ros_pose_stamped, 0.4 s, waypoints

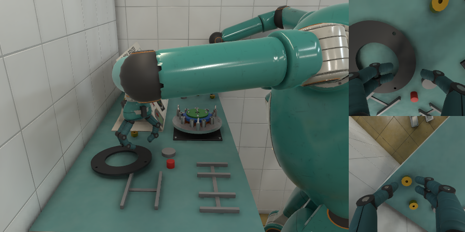R 465 -384 42, 1 4 -100, 28 96 4, 34, tips 0 -27 145, 12 25 146, -12 25 146. L 482 211 34, -7 3 -100, -41 -91 0, 51, tips 0 35 131, 12 -33 132, -12 -33 132. Base. Camera 41 829 452, 43 -81 -39, -89 -46 0
right_pose: {position: {x: 0.4647, y: -0.3837, z: 0.0423}, orientation: {x: 0.139, y: 0.990, z: 0.021, w: 0.003}}
right_gripper: {position: 0.0342}
right_thumb: {thumb_x: 0.0000, thumb_y: -0.0267, thumb_z: 0.1453}
right_index: {index_x: 0.0115, index_y: 0.0246, index_z: 0.1463}
right_middle: {middle_x: -0.0115, middle_y: 0.0246, middle_z: 0.1463}
left_pose: {position: {x: 0.4820, y: 0.2114, z: 0.0342}, orientation: {x: -0.977, y: 0.211, z: 0.037, w: 0.009}}
left_gripper: {position: 0.0507}
left_thumb: {thumb_x: 0.0000, thumb_y: 0.0346, thumb_z: 0.1314}
left_index: {index_x: 0.0115, index_y: -0.0331, index_z: 0.1323}
left_middle: {middle_x: -0.0115, middle_y: -0.0332, middle_z: 0.1322}
base: {forward: 0.0000, left: 0.0000, turn_left: 0.000}

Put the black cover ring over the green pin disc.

right_pose: {position: {x: 0.4646, y: -0.3864, z: 0.0206}, orientation: {x: 0.139, y: 0.990, z: 0.021, w: 0.003}}
right_gripper: {position: 0.0353}
right_thumb: {thumb_x: 0.0000, thumb_y: -0.0267, thumb_z: 0.1455}
right_index: {index_x: 0.0115, index_y: 0.0257, index_z: 0.1465}
right_middle: {middle_x: -0.0115, middle_y: 0.0256, middle_z: 0.1465}
left_pose: {position: {x: 0.4807, y: 0.2123, z: 0.0016}, orientation: {x: -0.976, y: 0.214, z: 0.036, w: 0.011}}
left_gripper: {position: 0.0510}
left_thumb: {thumb_x: 0.0000, thumb_y: 0.0344, thumb_z: 0.1310}
left_index: {index_x: 0.0115, index_y: -0.0332, index_z: 0.1320}
left_middle: {middle_x: -0.0115, middle_y: -0.0333, middle_z: 0.1319}
base: {forward: -0.0001, left: 0.0002, turn_left: 0.000}
